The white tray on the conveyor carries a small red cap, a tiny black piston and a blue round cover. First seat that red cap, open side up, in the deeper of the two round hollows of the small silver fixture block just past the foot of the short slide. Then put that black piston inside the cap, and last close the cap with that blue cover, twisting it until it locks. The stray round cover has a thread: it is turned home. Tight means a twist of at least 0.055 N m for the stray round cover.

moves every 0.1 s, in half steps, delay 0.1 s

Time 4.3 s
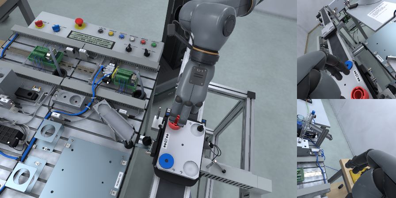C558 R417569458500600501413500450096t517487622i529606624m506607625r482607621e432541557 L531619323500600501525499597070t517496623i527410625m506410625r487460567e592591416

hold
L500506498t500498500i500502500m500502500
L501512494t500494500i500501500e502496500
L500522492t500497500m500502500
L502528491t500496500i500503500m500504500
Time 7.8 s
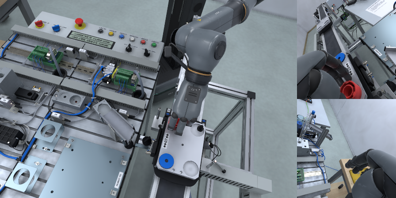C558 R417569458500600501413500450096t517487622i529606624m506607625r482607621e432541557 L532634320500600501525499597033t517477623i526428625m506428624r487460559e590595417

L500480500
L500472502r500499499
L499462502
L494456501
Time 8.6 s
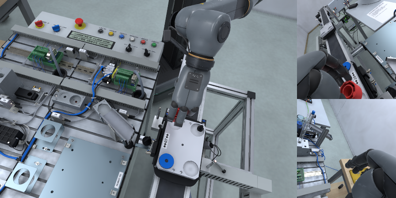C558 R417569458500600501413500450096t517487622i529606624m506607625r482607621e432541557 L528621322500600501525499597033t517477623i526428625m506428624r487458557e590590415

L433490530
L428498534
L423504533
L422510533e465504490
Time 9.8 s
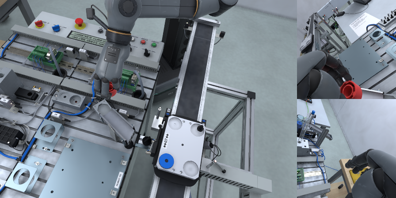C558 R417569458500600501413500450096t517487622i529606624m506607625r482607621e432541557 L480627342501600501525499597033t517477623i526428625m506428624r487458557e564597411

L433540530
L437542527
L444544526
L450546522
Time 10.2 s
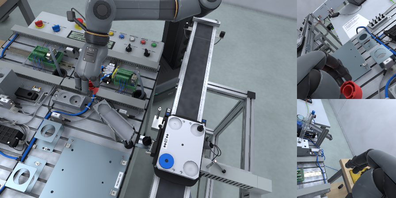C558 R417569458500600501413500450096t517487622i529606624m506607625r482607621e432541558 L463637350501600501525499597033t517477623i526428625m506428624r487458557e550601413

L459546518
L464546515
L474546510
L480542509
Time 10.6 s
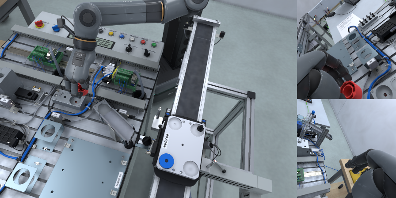C558 R417569458500600501413500450096t517487622i529606624m506607625r482607621e432541558 L455647353501600501525499597033t517477623i526428625m506428624r487458557e543604417

L489536505
L493528504
L497518503
L499512502
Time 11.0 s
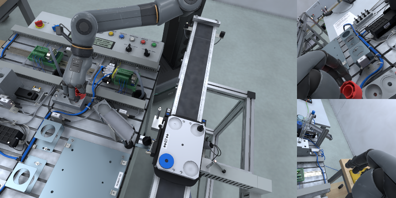C558 R417569458500600501413500450096t517487622i529606624m506607625r482607621e432541558 L452654354501600501525499597033t517477623i526428625m506428624r487458557e540606418

L500506500
hold
hold
hold
L498500500
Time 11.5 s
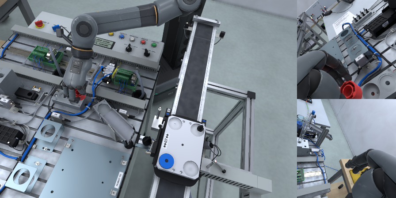C558 R417569458500600501413500450096t517487622i529606624m506607625r482607621e432541558 L452655354500600501525499597033t517477623i526428625m506428624r487458557e540606419

L494504501
L490506502
L490506502
L490506502
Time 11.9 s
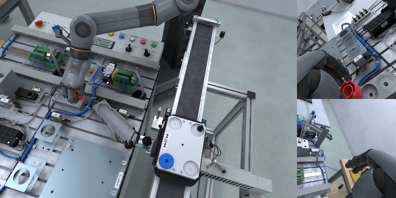C558 R417569458500600501413500450096t517487622i529606624m506607625r482607621e432541558 L451656354500600501525499597033t517477623i526428625m506428624r487458557e539606419

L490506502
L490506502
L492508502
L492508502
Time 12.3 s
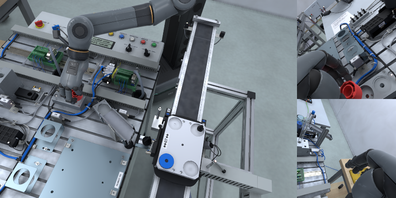C558 R417569458500600501413500450096t517487622i529606624m506607625r482607621e432541558 L449658355501600501525499597033t517477623i526428625m506428624r487458557e536606420

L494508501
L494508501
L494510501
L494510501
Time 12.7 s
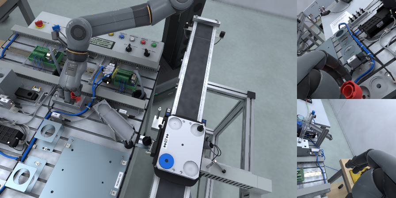C558 R417569458500600501413500450096t517487622i529606624m506607625r482607621e432541558 L447660355500600501525499597033t517477623i526428625m506428624r487458557e535606421

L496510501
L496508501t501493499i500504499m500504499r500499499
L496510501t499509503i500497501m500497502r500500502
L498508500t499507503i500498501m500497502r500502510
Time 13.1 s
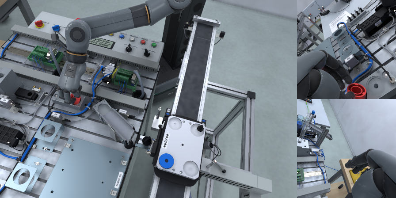C558 R417569458500600501413500450096t517487622i529606624m506607625r482607621e432541558 L446662355500600501525499597013t518465621i525435623m506435622r486457557e533606421

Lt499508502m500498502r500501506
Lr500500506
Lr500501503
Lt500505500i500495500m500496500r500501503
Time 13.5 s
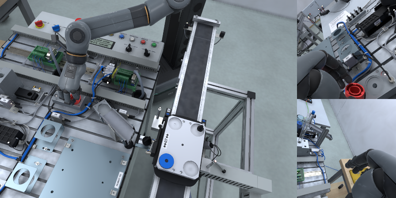C558 R417569458500600501413500450096t517487622i529606624m506607625r482607621e432541558 L446663355500600501525499597025t517474623i525432624m506432625r487459565e532606422

Lt500510500i501490500m500490500
Lt500515500i501485500m500485500
Lt500515500i501486500m500486500
hold
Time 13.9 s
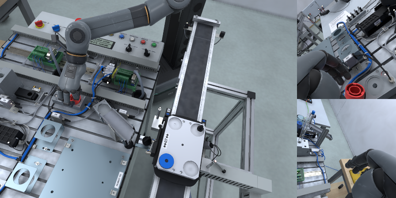C558 R417569458500600501413500450096t517487622i529606624m506607625r482607621e432541558 L446663355500600501525499597048t517485624i527420625m506421625r487460567e532606422

hold
Lm500498500
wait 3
L502500500t500497500i500503500m500502500
L505498497t500496500i500502500
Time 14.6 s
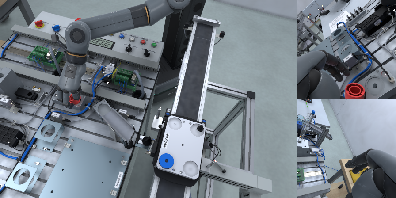C558 R417569458500600501413500450096t517487622i529606624m506607625r482607621e432541558 L446663355500600501525499597062t516493623i527414625m506414625r487460567e532606422

L511498493t501492500i500504500m500504499r500500498
L512498491t500496500i500504500m500504500r500501500
L514500489t500496500i499505500m500505500r500500501
L515502486t500496500i500505500m500505500r500500501
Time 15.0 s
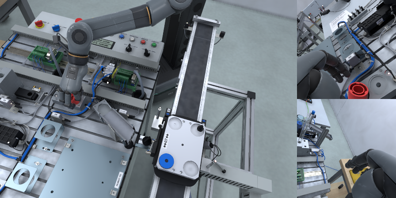C558 R417569458500600501413500450096t517487622i529606624m506607625r482607621e432541558 L448662354500600501525499597051t517487623i527419625m506418624r487460566e534606421

L513504485i500505500m500505500
L507506486t500496500i500505500m500505500
L502506489t500497500i500505500m500505500
L501506494t500496500
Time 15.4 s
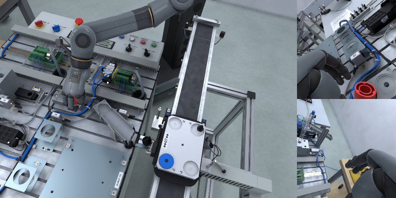C558 R417569458500600501413500450096t517487622i529606624m506607625r482607621e432541558 L450663351500600501525499597042t517483623i526424625m506424625r487460567e535606421

L499502496t500498500i500501500m500501500
Lt500493499i500503499m500503499r500500498
Lt500499500i500501500m500501500r500500499
Lt500496500i500503500m500503500r500500499
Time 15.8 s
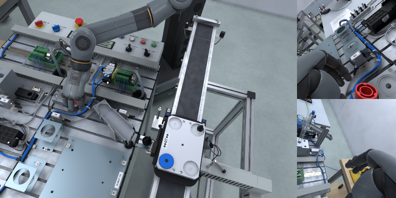C558 R417569458500600501413500450096t517487622i529606624m506607625r482607621e432541558 L450664350500600501525499597033t517478623i526428624m506428624r487460566e534605421

Lt500502501i500499501m500499501r500500501
hold
L500502502t500502500i500498500
hold
L500502500
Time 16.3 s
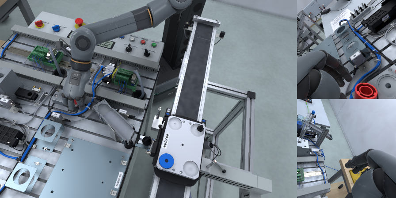C558 R417569458500600501413500450096t517487622i529606624m506607625r482607621e432541558 L450664350500600501525499597034t517479624i526428625m506428625r487460567e534605421

L500504500
L500504500
L502504501
L502506501
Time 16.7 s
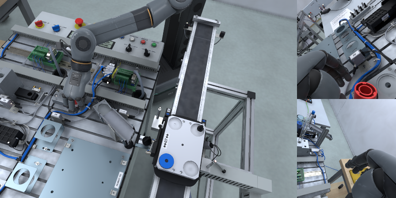C558 R417569458500600501413500450096t517487622i529606624m506607625r482607621e432541558 L450665350500600501525499597035t517479623i526427625m506427625r487460567e534606421

L500508500
L500508500
L500500500
hold
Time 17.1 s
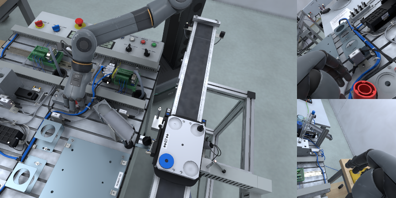C558 R417569458500600501413500450096t517487622i529606624m506607625r482607621e432541558 L451666350500600501525499597035t516479623i526427625m506427625r487460567e534606421

hold
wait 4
L498502500
hold
hold
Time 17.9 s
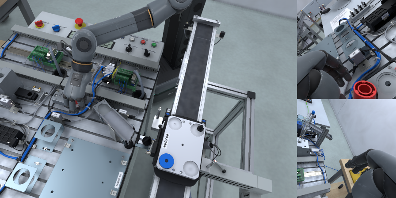C558 R417569458500600501413500450096t517487622i529606624m506607625r482607621e432541558 L451666350500600501525499597036t516480623i526427625m506427625r487460567e534606421

L498502500t502499500
L498504500
hold
L498504500t502498501
L498506500
L498508500
L498510500t503498500
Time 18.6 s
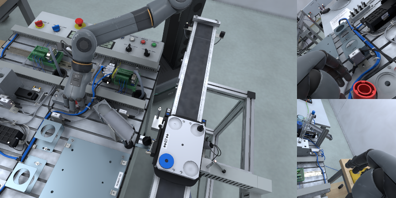C558 R417569458500600501413500450096t517487622i529606624m506607625r482607621e432541558 L451666350500600501525499597035t516479624i526427625m506427625r487460567e533606421

L498512500
L498502500
L498500499
hold
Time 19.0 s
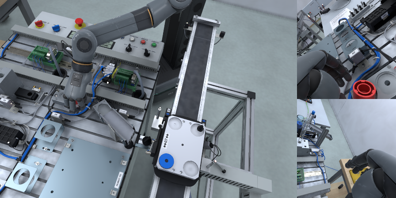C558 R417569458500600501413500450096t517487622i529606624m506607625r482607621e432541558 L451666350500600501525499597035t516479624i526427625m506427625r487460567e533606421

Lt503498499
hold
Lt504498499
Lt503498500
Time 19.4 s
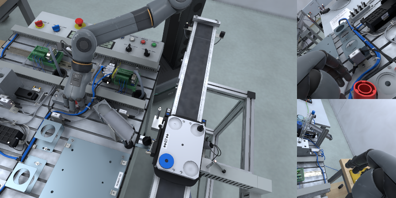C558 R417569458500600501413500450096t517487622i529606624m506607625r482607621e432541558 L451666350500600501525499597035t517479623i526427625m506427625r487460567e533606421

hold
Lt503500500i500498500m500498499
L499500502500496500500t503501500i500497500m500497500
L500496502500490500500i500498500m500498500
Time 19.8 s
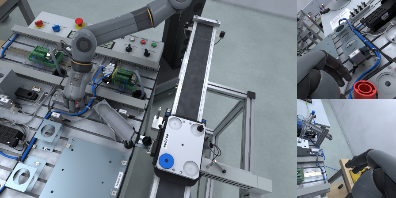C558 R417569458500600501413500450096t517487622i529606624m506607625r482607621e432541558 L451666350500600501525499597036t517479623i526427625m506427625r487460567e533606421

L499488502500480500500t502505500i500496500m500495500
L497480505500474500500t501504501i500499500m500498500
L492478510500468500500t500509500i501494500m500494500
L489480515498464499500t498503500i500498500m500499500
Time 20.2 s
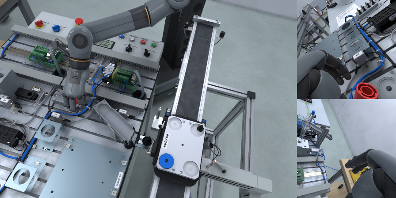C558 R417569458500600501413500450096t517487622i529606624m506607625r482607621e432541558 L450663351500600501513499599044t519483623i526423625m506423625r487460567e531605422

L486486518500466498500t498506500i501494500m500494500
L486492518500470500500t498500500i500499500m500499500
L487496515500476500500t499504500i500495500m500495500
L491500513500482498500
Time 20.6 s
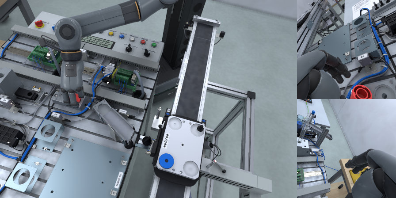C558 R417569458500600501413500450096t517487622i529606624m506607625r482607621e432541558 L447660354500600501488499599054t517489624i527418625m506418625r487460567e523603425

hold
L499500502500498500500
hold
hold
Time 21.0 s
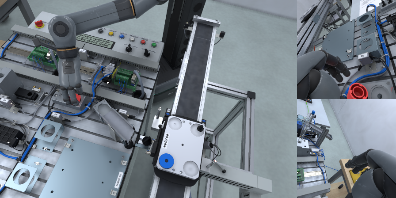C558 R417569458500600501413500450096t517487622i529606624m506607625r482607621e432541557 L446660355500600501480499598059t517491624i527415625m506415625r487460567e519602427

L502500500
Lt500502500i500498500m500503499
Lt500508501i501492501m500516492
Lt500515500i501486501m500532477
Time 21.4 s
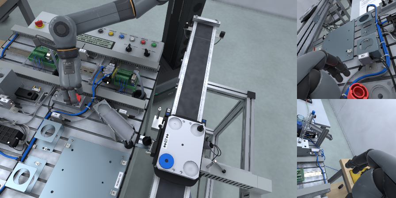C558 R417569458500600501413500450096t517487622i529606624m506607625r482607621e432541557 L446660355500600501480499598061t517494624i527412625m506420622r487460567e519602427

Lt500518499i501486500m500535463
Lt500514498i501488498m500523460
hold
Lm500501489
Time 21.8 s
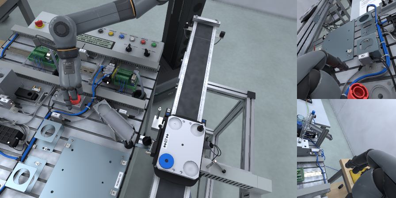C558 R417569458500600501413500450096t517487622i529606624m506607625r482607621e432541557 L446660355500600501480499598068t517511622i529397624m506455582r487460567e519602427

Lm500501497
hold
Lm500501499
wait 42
Lt500497501i499503501
hold
L500502500t500494502i500501500
